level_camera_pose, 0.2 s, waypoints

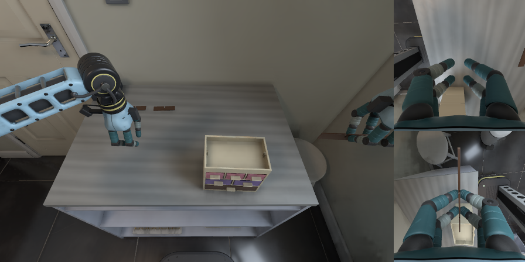R 382 355 255, 1 100 9, -11 9 -99, 0, tips 19 -7 130, 19 7 131, -19 7 131, -19 -7 131. L -195 452 318, 0 100 0, 4 0 100, 16, tips 19 16 131, 19 -16 131, -19 -16 131, -19 16 131. Base. Head 0 53. Camera 630, 0 80 60, 100 0 0
R596589314501600509489509401000t500500500i500500500m500500500r500500500 L451613329500600500504500600016t500500500i500500500m500500500r500500500 B500500500 E500500

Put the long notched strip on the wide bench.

R591590315500600510499510400000t500511495i500482491m500482491r500518491 L451613329500600500504500600017
